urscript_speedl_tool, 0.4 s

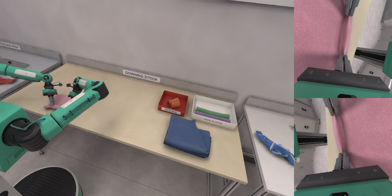R -555 865 934, -36 77 -52, 8 58 81, 3. L -701 865 945, 24 78 -58, -9 -58 -81, 4. Base. Camera 901, 4 62 78, 100 -7 0

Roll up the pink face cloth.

speedl(in_tool([-0.004, -0.001, 0.012, 0.69, 0.00, 0.23]), a=5) # right
rq_move(255) # right
speedl(in_tool([-0.005, 0.002, 0.010, -0.69, 0.00, -0.23]), a=5) # left
rq_move(255) # left
set_base([0.000, 0.000, 0.000])
